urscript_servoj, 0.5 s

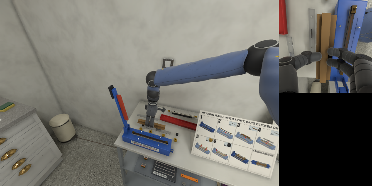R joints 104 15 -116 98 -66 10 3, 748 25 129, 0 0 -100, -98 19 0, 12, tips 0 -21 159, 15 14 160, -15 14 160. Torso joints 731. Camera 146 11 768, 83 14 -54, 16 -99 0
servoj([1.8116, 0.2607, -2.0218, 1.7165, -1.1597, 0.1737, 0.0547])
rq_move(234)
set_thumb([0.000, -0.021, 0.159])
set_index([0.015, 0.014, 0.160])
set_middle([-0.015, 0.014, 0.160])
set_torso([0.731])

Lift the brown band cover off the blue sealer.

servoj([1.7585, 0.1834, -2.0820, 1.3925, -1.1320, 0.2536, -0.1635])
rq_move(255)
set_thumb([0.000, -0.015, 0.155])
set_index([0.015, 0.010, 0.158])
set_middle([-0.015, 0.010, 0.158])
set_torso([0.730])
